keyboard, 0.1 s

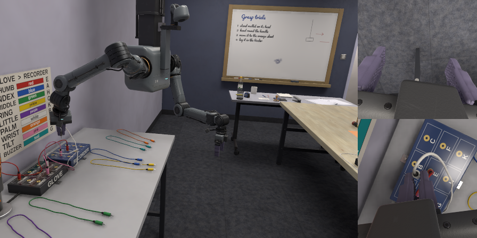R -572 488 1306, -20 91 37, 88 0 48, 10. L 290 690 1618, 0 100 0, -41 0 -91, 94. Base. Camera 1436, 1 29 96, 100 -5 0

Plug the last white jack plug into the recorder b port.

R> a5 f14 w3 i2 e1 j1 x10
